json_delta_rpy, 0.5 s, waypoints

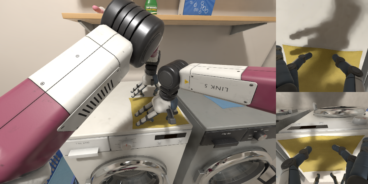R 626 203 884, 18 18 -97, -73 69 -1, 56, tips 0 -38 145, 23 103 129, 0 35 146, -23 103 129. L 778 365 884, 13 12 -99, 73 -68 1, 55, tips 0 38 145, 23 -102 129, 0 -35 147, -23 -102 129. Camera 290 57 1210, 68 55 -48, 63 -78 0

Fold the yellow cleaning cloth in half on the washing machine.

{"right": {"position": {"x": -2.4, "y": -5.6, "z": -21.8}, "rotation": {"roll": 0.6, "pitch": 0.4, "yaw": 0.1}, "thumb": {"thumb_x": 0.0, "thumb_y": 0.2, "thumb_z": -0.3}, "index": {"index_x": 0.0, "index_y": -0.2, "index_z": -0.2}, "middle": {"middle_x": 0.0, "middle_y": 0.4, "middle_z": 0.0}, "ring": {"ring_x": 0.0, "ring_y": -0.2, "ring_z": -0.2}}, "left": {"position": {"x": -1.2, "y": -4.7, "z": -22.2}, "rotation": {"roll": 0.4, "pitch": 0.2, "yaw": 0.0}, "thumb": {"thumb_x": 0.0, "thumb_y": -0.5, "thumb_z": 0.0}, "index": {"index_x": 0.0, "index_y": -0.3, "index_z": -0.2}, "middle": {"middle_x": 0.0, "middle_y": -0.3, "middle_z": 0.0}, "ring": {"ring_x": 0.0, "ring_y": -0.3, "ring_z": -0.2}}}
